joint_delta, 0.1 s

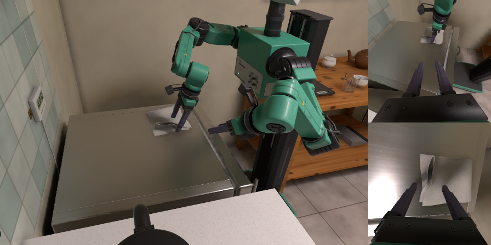R joints 104 -6 -108 67 -88 84 70, 450 81 34, 27 -20 -94, 0 -98 20, 68. L joints 1 56 42 109 115 -108 135, 389 335 164, 27 -74 -62, -94 -34 0, 30. Torso joints 691. Camera 657 911 598, -23 -80 -55, -96 26 2

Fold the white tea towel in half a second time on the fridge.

R493516508486502482478500 L500500499500500501500500
